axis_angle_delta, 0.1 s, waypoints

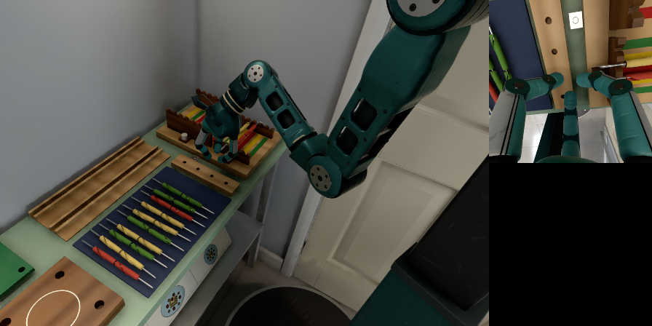R 425 68 77, 12 4 -99, -26 -96 -7, 21, tips 0 -19 152, 16 9 152, -16 9 152. Base. Camera -108 453 653, 54 -50 -67, -60 -79 10

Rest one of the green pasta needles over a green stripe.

position: -1.5 7.0 -1.1; rotation: -0.13 0.16 0.98 26.0; gripper: 2.0; thumb: 0.0 0.0 0.0; index: 0.0 0.0 0.0; middle: 0.0 0.0 0.0
base: 0.0 0.0 0.0
